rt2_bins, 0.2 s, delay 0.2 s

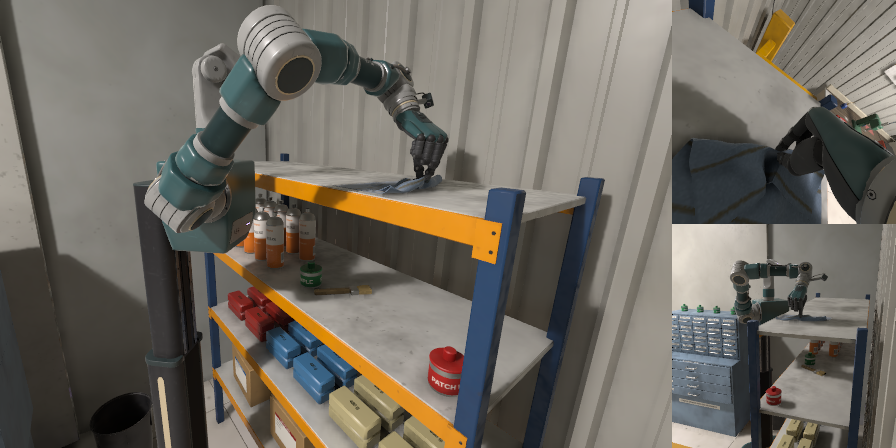R 549 -54 1431, 1 0 -100, 65 -76 0, 0, tips 9 37 124, 18 46 124, 6 45 63, -10 43 56, -22 42 51. Camera 427 -751 1490, -9 97 -24, 99 10 3

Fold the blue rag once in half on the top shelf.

0 128 128 128 128 128 128 209 128 113 131 126 144 130 128 129 130 128 127 132 128 128 132
